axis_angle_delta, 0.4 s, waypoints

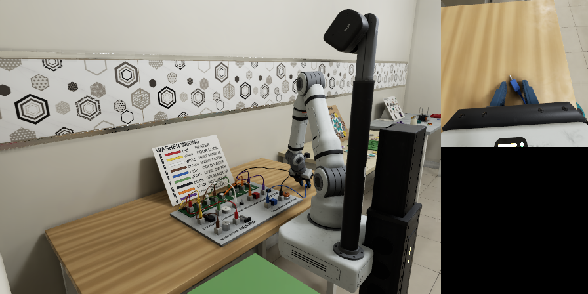R 348 -307 839, 3 -57 -82, -100 -6 0, 34. Base. Camera -384 958 1415, 72 -65 -25, -68 -73 -3

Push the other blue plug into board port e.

position: 0.0 0.0 -0.5; rotation: -0.95 0.10 -0.30 0.2; gripper: 0.0
base: 0.0 0.0 0.0
